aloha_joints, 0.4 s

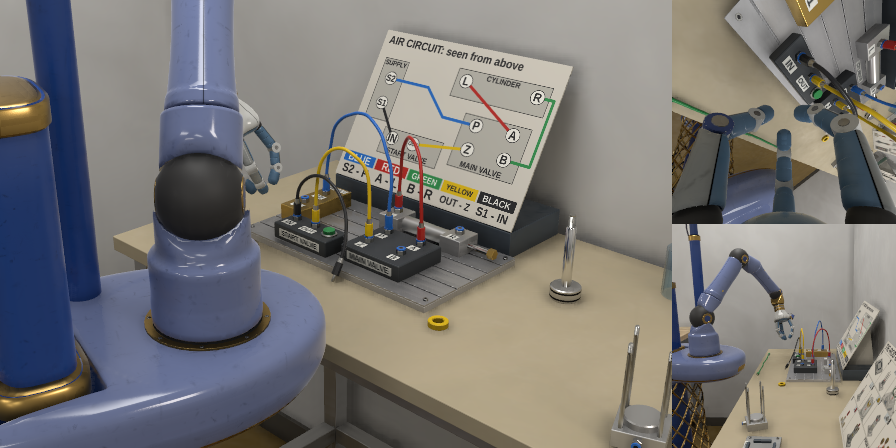R joints -62 34 9 99 -32 61 141, 313 380 134, 32 -27 -91, 55 -73 41, 26, tips 0 -21 146, 18 11 147, -18 10 146. Torso joints 580. Base. Camera -334 -1049 731, 44 80 -40, 87 -48 0
[-1.082, 0.585, 0.158, 1.725, -0.562, 1.070, 2.464, 0.18, 0.000, -0.021, 0.146, 0.018, 0.011, 0.147, -0.018, 0.010, 0.146, 0.580, 0.000, 0.000, 0.000]

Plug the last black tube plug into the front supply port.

[-0.921, 0.361, 0.254, 2.074, -0.560, 0.774, 2.079, 0.18, 0.000, -0.021, 0.146, 0.018, 0.011, 0.147, -0.018, 0.011, 0.147, 0.580, 0.000, 0.000, 0.000]
